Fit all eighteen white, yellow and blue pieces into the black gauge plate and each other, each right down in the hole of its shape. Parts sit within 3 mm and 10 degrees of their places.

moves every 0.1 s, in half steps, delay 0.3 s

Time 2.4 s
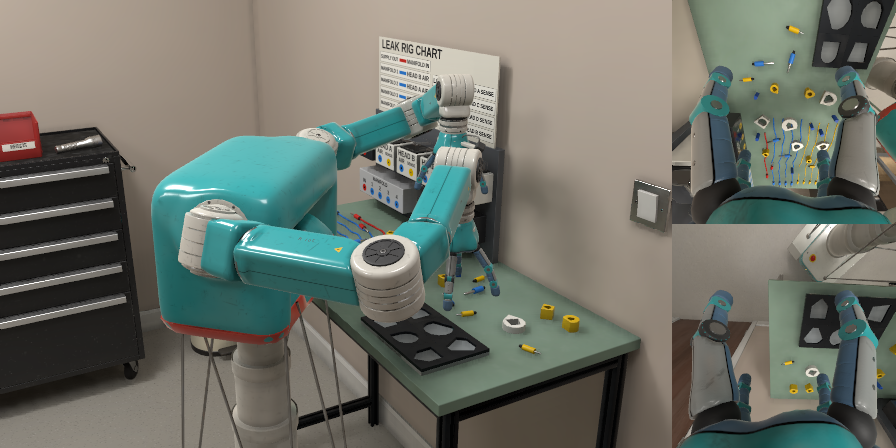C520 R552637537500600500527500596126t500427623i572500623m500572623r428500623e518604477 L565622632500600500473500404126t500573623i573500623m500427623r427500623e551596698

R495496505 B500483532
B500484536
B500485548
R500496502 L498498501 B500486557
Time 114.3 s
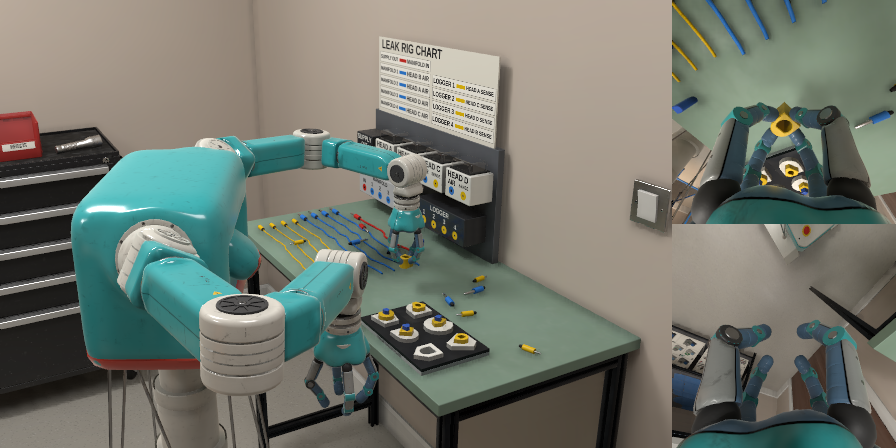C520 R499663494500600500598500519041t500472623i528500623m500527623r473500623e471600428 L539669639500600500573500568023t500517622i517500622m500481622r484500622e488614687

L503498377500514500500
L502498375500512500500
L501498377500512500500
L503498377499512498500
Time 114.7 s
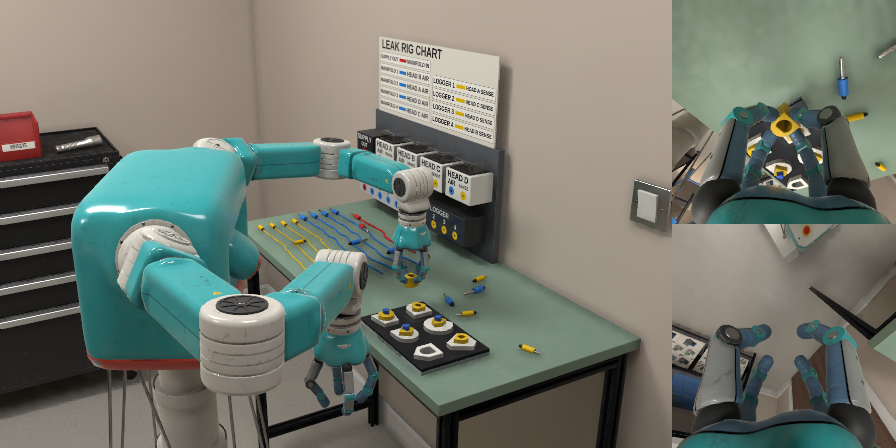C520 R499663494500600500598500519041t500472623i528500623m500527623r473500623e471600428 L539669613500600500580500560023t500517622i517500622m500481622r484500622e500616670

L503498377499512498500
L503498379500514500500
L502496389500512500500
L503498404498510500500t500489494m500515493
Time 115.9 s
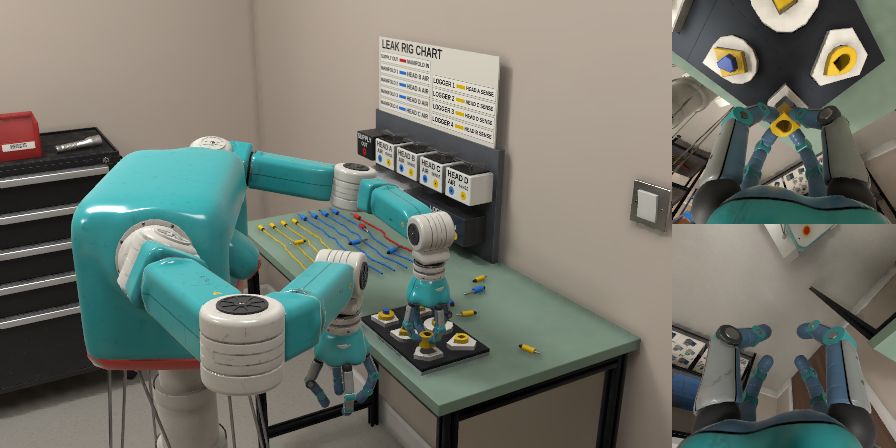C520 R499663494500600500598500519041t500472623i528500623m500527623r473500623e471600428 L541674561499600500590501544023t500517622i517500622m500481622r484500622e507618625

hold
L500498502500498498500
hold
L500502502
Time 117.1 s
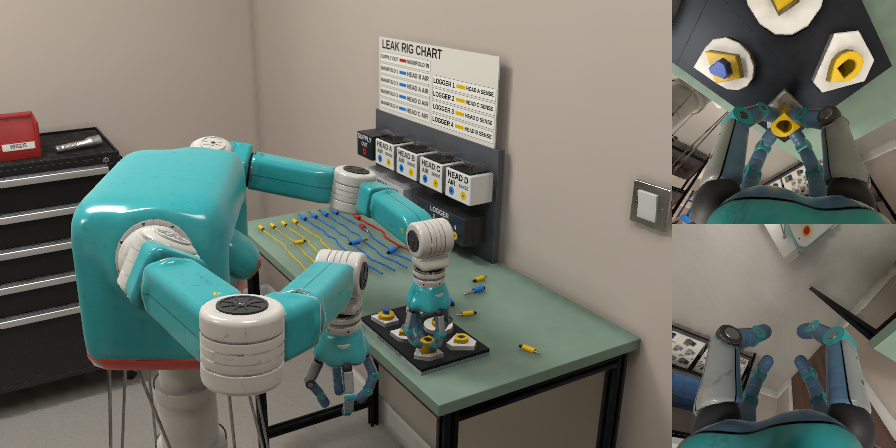C520 R499663494500600500598500519041t500472623i528500623m500527623r473500623e471600428 L541677561500600500589500545023t500517622i517500622m500481622r484500622e507619625

L498498501t500497499i497500499m500504499r503500499
L498502500t500501500i501500500m500499500r499500500
L498502500t500502500i502500500m500498500r498500500
L498500501t500503500i503500500m500497500r497500500
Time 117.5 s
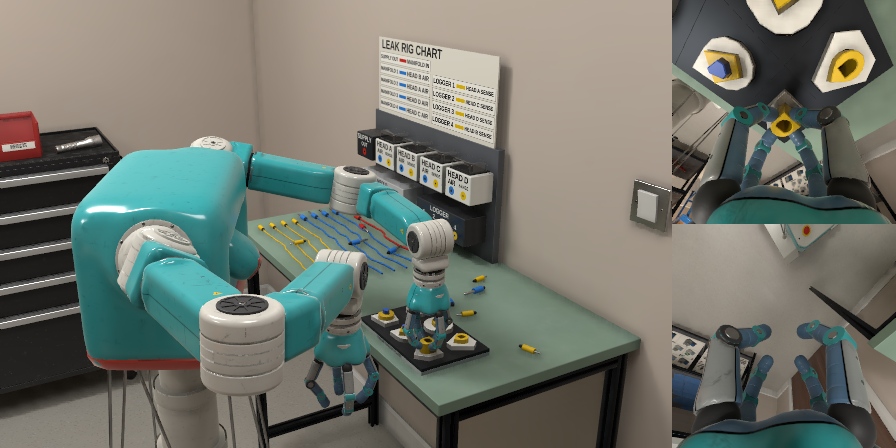C520 R499663494500600500598500519041t500472623i528500623m500527623r473500623e471600428 L541677561500600500589500545023t500518622i517500622m500481622r483500622e507619625

L498496501t500503500i503500500m500497500r497500500
L500492500
L500478500t500502500i503500500r497500500
L497468503t500502500r497500500
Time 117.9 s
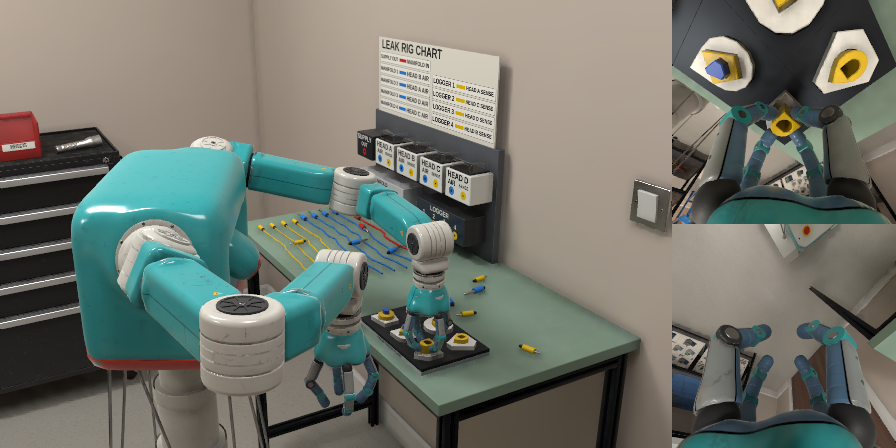C520 R499663494500600500598500519041t500472623i528500623m500527623r473500623e471600428 L541678561500600500589500545029t500520623i520500622m500479623r481500622e507620625

L492466515500508500500i503500500m500499500
L486472532500518500500i502500501r498500501
L477484560500528500500t500501501r498500501
L467494585500538500500
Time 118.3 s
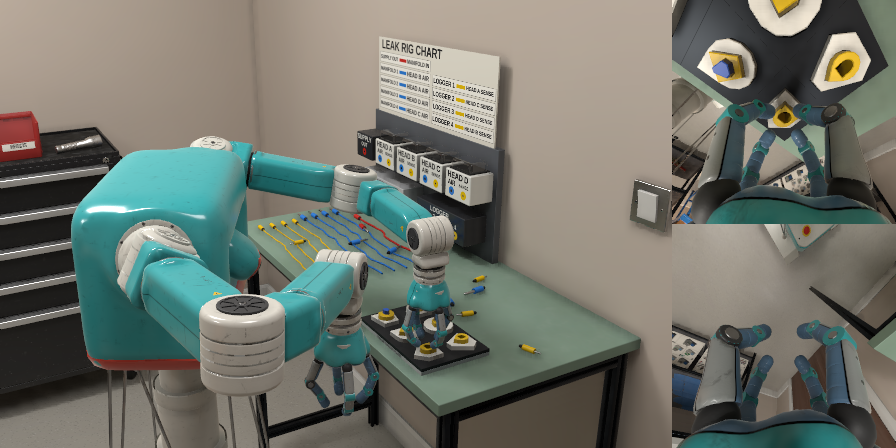C520 R499663494500600500598500519041t500472623i528500623m500527623r473500623e471600428 L541674562500600500590500544033t500523623i522500622m500477623r478500622e508617627

L461498600500544502500t500501500
L458498605501544502500
L454498604502544500500
L454500604500544500500
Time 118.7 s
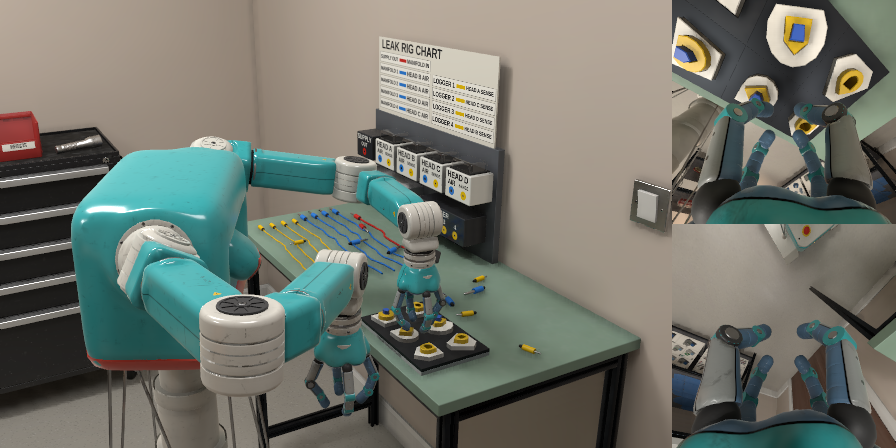C520 R499663494500600500598500519041t500472623i528500623m500527623r473500623e471600428 L536671576501600500598499522035t500524623i524500623m500476623r476500623e507617646

L455500606500546502500
L455498606500546502500
L453496606500544500500
L451494607502544500500
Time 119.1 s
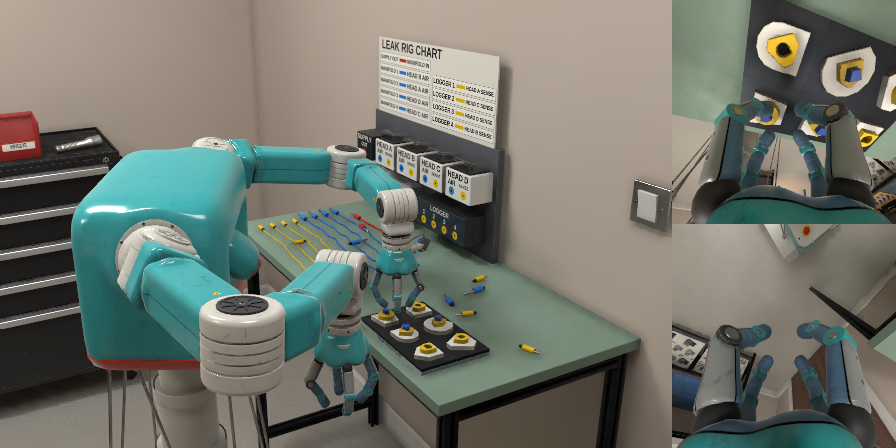C520 R499663494500600500598500519041t500472623i528500623m500527623r473500623e471600428 L527672599501600500599499488035t500525623i524500623m500476623r476500623e499616670

L452496610502544500500
L452496610500544502500
L454496610500544502500
L457496609500546500500
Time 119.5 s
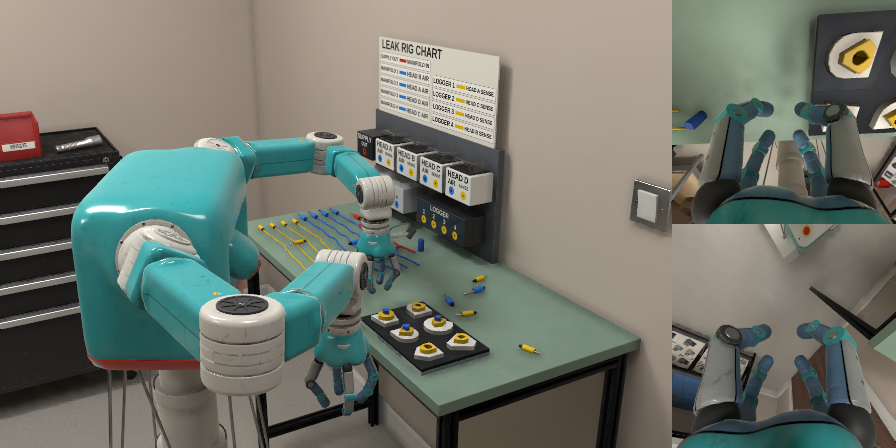C520 R499663494500600500598500519041t500472623i528500623m500527623r473500623e471600428 L517672623501600500590500456035t500525623i524500623m500476623r476500623e484612691

L459496607500546500500
L462494604500544500500
L466498588502540500500
L472502565502534500500
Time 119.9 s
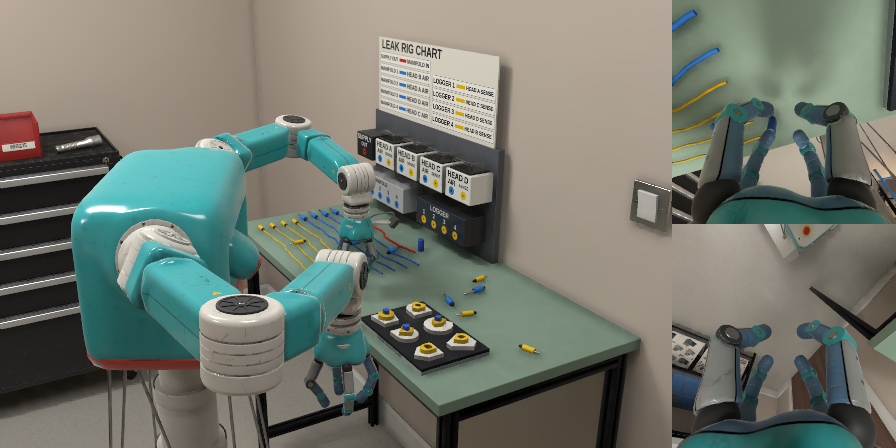C520 R499663494500600500598500519041t500472623i528500623m500527623r473500623e471600428 L507672647500600500570500429035t500525623i524500623m500476623r476500623e463603706

L483510537500522500500
L492514515
L497512503
L500508500
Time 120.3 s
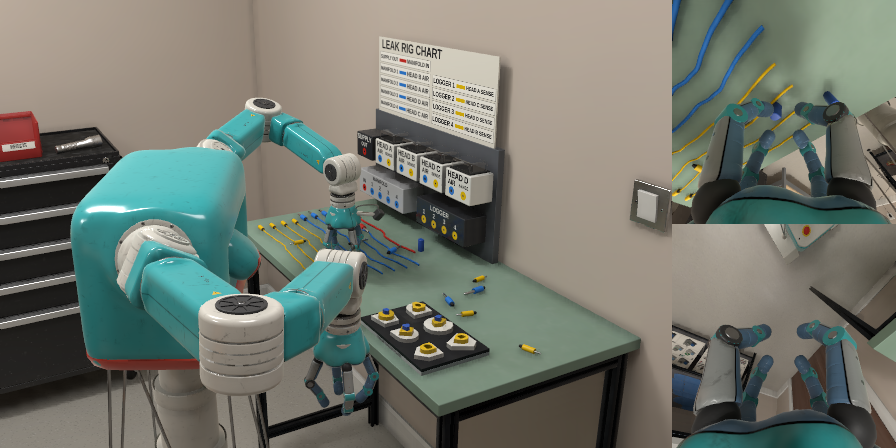C520 R499663494500600500598500519041t500472623i528500623m500527623r473500623e471600428 L501672664500600500548500412035t500525623i524500623m500476623r476500623e449597710

hold
hold
hold
L500508502500482500500t500496500i495500500m500504500r505500500
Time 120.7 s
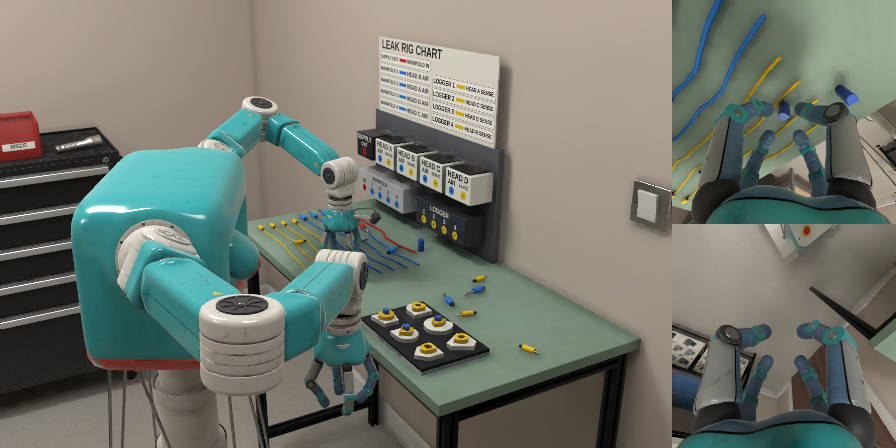C520 R499663494500600500598500519041t500472623i528500623m500527623r473500623e471600428 L501675665500600500547500412035t500525623i524500623m500476623r476500623e449598710

L501518502500466500500
L500516502500474500500t500496500i495500500r505500500
L498510500t500496500i495500500m500504500r506500500
L496504499500498500500t500496500i495500500m500504500r506500500
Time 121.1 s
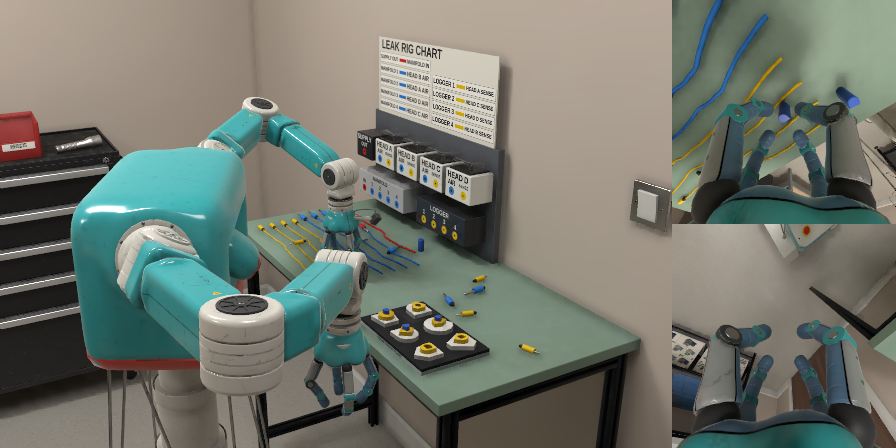C520 R499663494500600500598500519041t500472623i528500623m500527623r473500623e471600428 L501677665500600500555500416033t500523623i523500623m500477623r477500623e450599710

Lt500496501i495500500r506500500
Lt500496500i495500499m500504500r506500499
L500496500t500495500i494500500m500504500r506500500
Lt500494500i495500500m500504500r506500500
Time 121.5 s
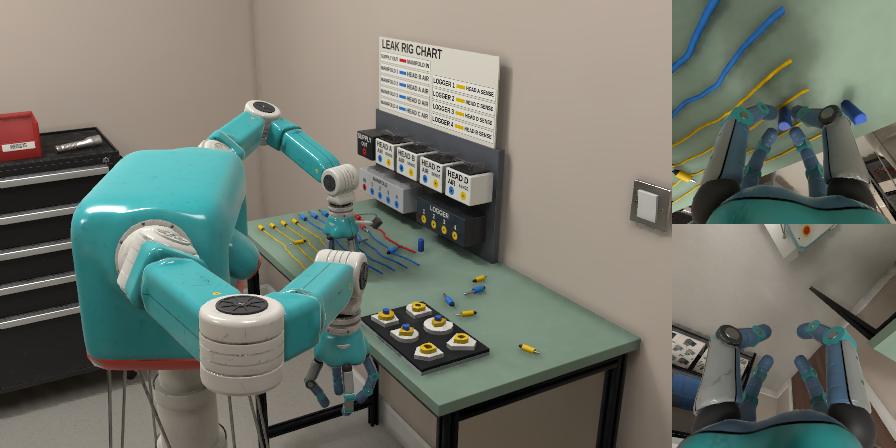C520 R499663494500600500598500519041t500472623i528500623m500527623r473500623e471600428 L501679665500600500561500421023t500518623i517500623m500482623r484500624e450600710

Lt500495500i495500500m500504500r505500500
Lt500495500i500500499m500504500r501500499
L498492500t500500499i500500499m500505500
L498474500t500500499m500505500
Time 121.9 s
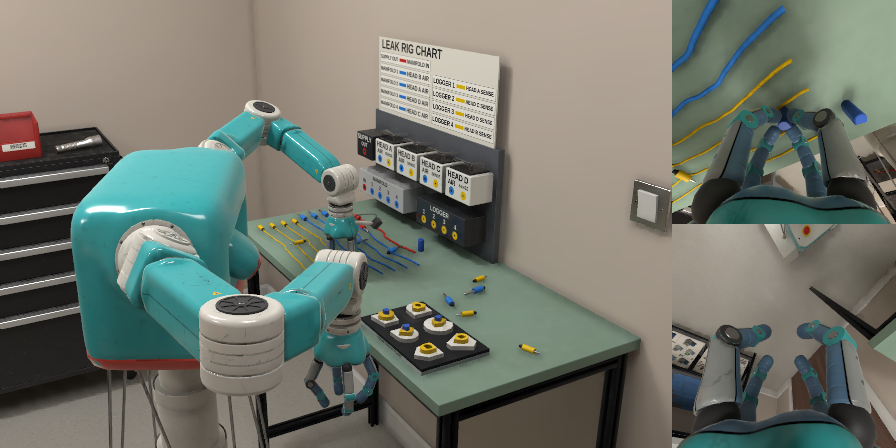C520 R499663494500600500598500519041t500472623i528500623m500527623r473500623e471600428 L501679665500600500561500421014t500512623i513500624m500486623r489500624e450600710

L500456500t500495498i493500498m500504498r507500497
L503446495500498500500t500488495i485500493m500511493r515500493
L508444483500494500500t500483491i478500487m500519487r523500487
L524458463500488500500t500483490i477500485m500521486r524500485
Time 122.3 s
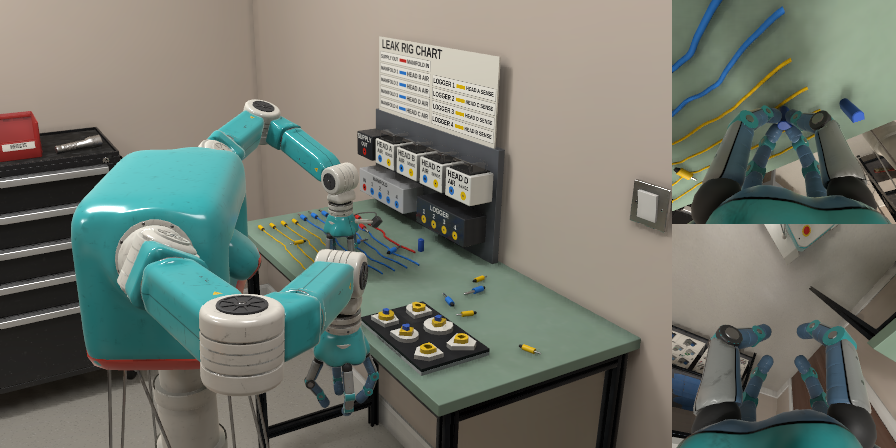C520 R499663494500600500598500519041t500472623i528500623m500527623r473500623e471600428 L501676665500600500561500421010t500512623i513500623m500489624r488500623e449598710

L541478440500482500500r523500485e568522482
L556490421500478500500
L566494409500474500500
L567498405500474500500
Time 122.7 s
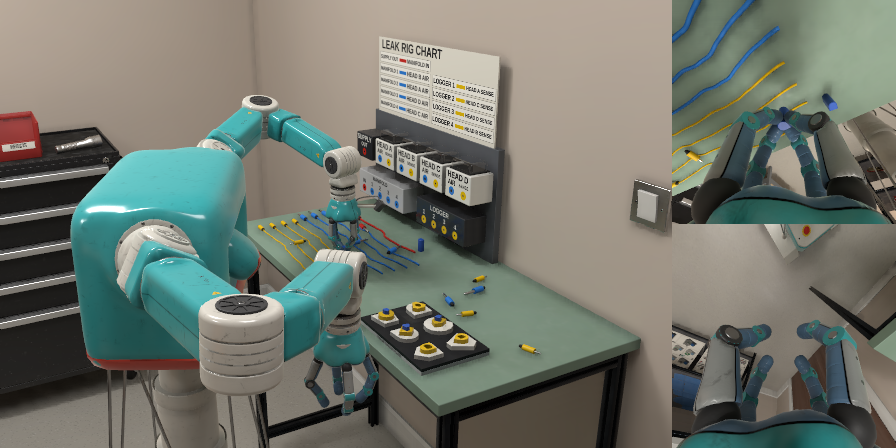C520 R499663494500600500598500519041t500472623i528500623m500527623r473500623e471600428 L505667660500600500566500425007t500510623i511500623m500490622r491500623e456598708

L565498405500474500500
L561496404500474500500
L561496404500476500500
L563498404500476498500
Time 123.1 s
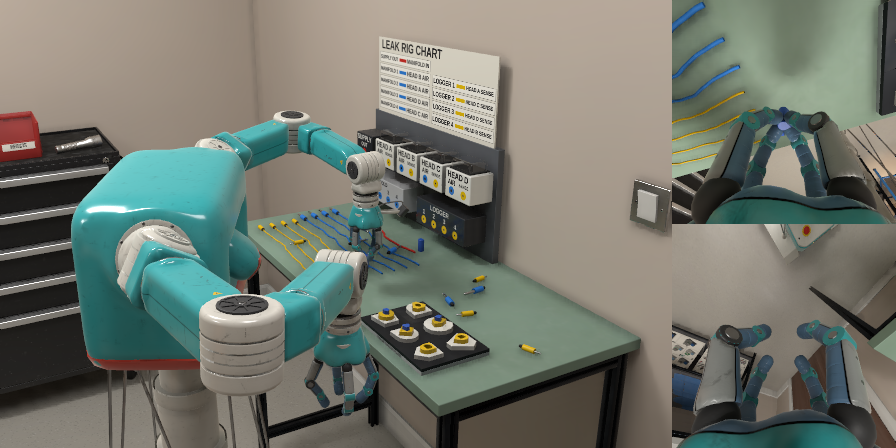C520 R499663494500600500598500519041t500472623i528500623m500527623r473500623e471600428 L519666640500600500579500439007t500510623i511500623m500490622r491500623e479607696

L562498406500474498500
L556496415500476498500
L546496429500478498500
L529500456498486500500
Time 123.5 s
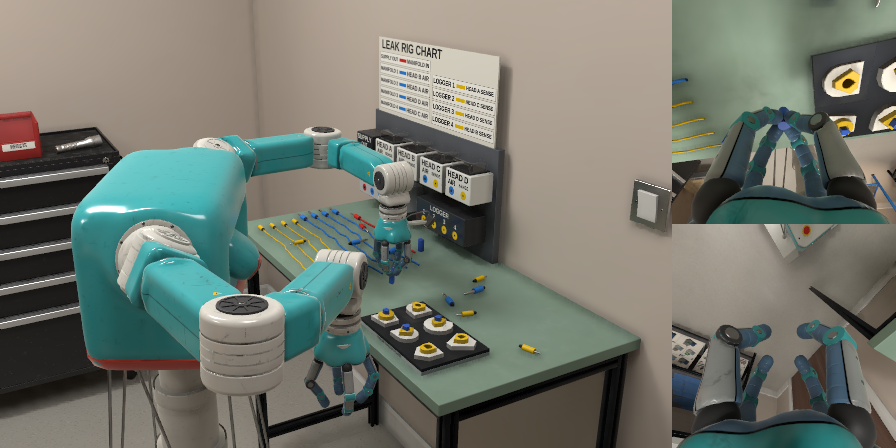C520 R499663494500600500598500519041t500472623i528500623m500527623r473500623e471600428 L532667619499600500589501455007t500510623i511500623m500490622r491500623e496612678

L515502479498492500500
L505506495i477501485r522501486
L500508500
hold
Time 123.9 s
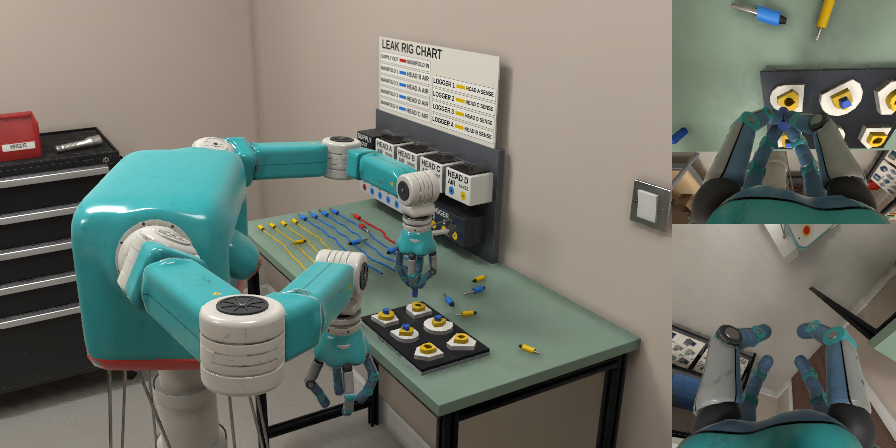C520 R499663494500600500598500519041t500472623i528500623m500527623r473500623e471600428 L541667606499600500595501467007t500510623i511500623m500490622r491500623e502613666

L498500501
hold
Li477501485m501520487r522501486
Li477501485m501520487r522501486
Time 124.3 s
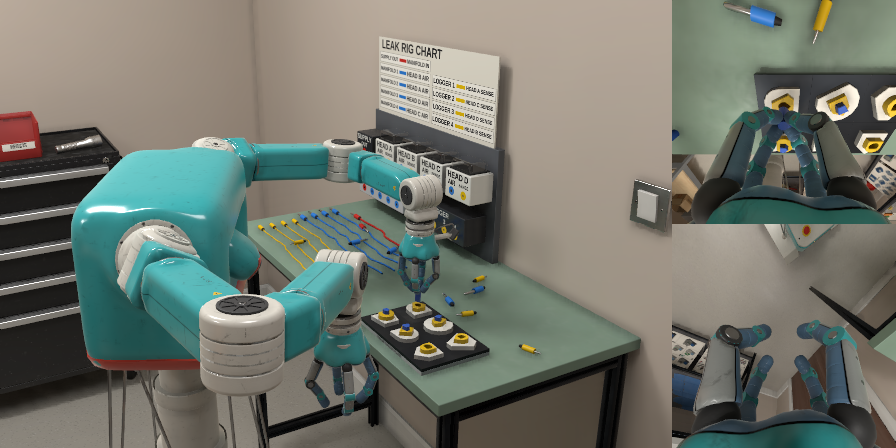C520 R499663494500600500598500519041t500472623i528500623m500527623r473500623e471600428 L541669606500600500595500468007t500510623i511500623m500490622r491500623e502614666

Li477501485m501520487r522501486
L498496500500498498500i477501485m501520487r521501486
L498502500502484499500i477501485m501520487r521501486
L498506500502474499500i477502485m501520487r521502486
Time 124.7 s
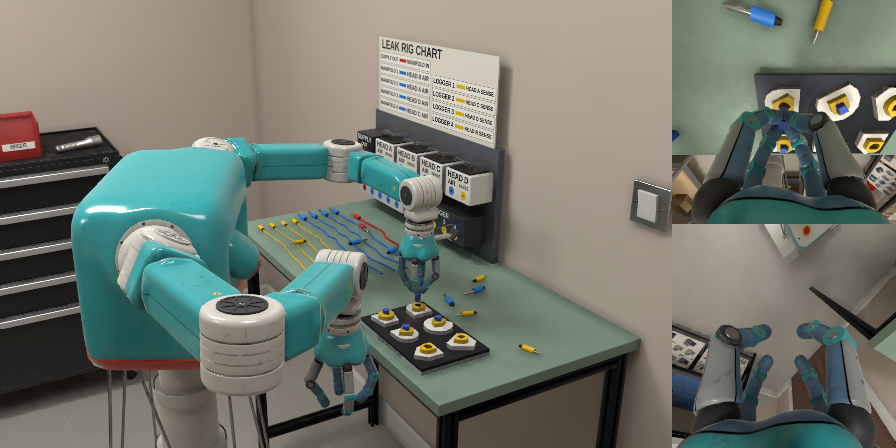C520 R499663494500600500598500519041t500472623i528500623m500527623r473500623e471600428 L541669606500600500595500468007t500510623i511500623m500490622r491500623e502614666

L498506500502480499500t500483490i477502485m501520487r521502486
L498502500i477502485m501520487r521502486
L498500500i477502485m501520487r521502486
L498502500i477502485m501520487r521502486
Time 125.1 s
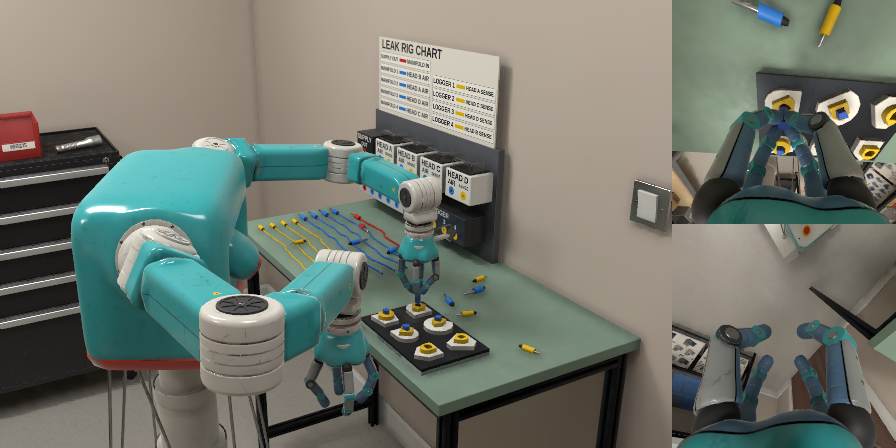C520 R499663494500600500598500519041t500472623i528500623m500527623r473500623e471600428 L541670606501600501598500480007t500510623i511500623m500490622r491500623e502615666

L500504500i477502485m501520487r521502486
L500506500i477502485m501520487r521502486
L498504500i477502485m501520487r521502486
Li477502485m501520487r521502486
